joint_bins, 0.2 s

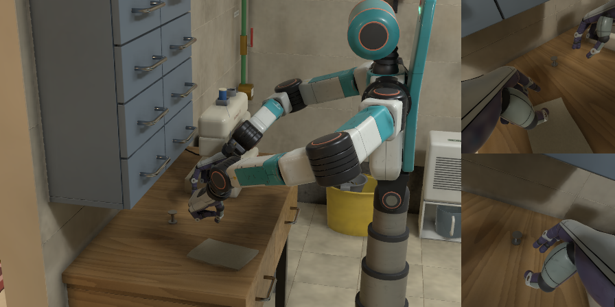R joints 74 22 -93 100 -150 69 -71, 553 69 83, 7 36 -93, 98 -21 -1, 45, tips 15 17 122, 24 78 123, 6 78 123, -8 31 78, -18 32 70. L joints 92 78 -111 111 91 -30 23, 470 281 109, -14 -36 -92, -97 22 6, 10, tips 16 -34 122, 21 -88 123, 6 -30 86, -8 -26 72, -17 -29 64. Torso joints 399. Camera 34 1845 905, 22 -91 -35, -97 -24 0

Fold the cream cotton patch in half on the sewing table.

125 116 128 94 130 106 120 124 128 128 128 128 128 128 128 128 128 128 128 128 128 128 128 119 118 118 113 145 146 107 23 128 128 128 128 128 128 128 128 128 128 128 128 128 128 128 127
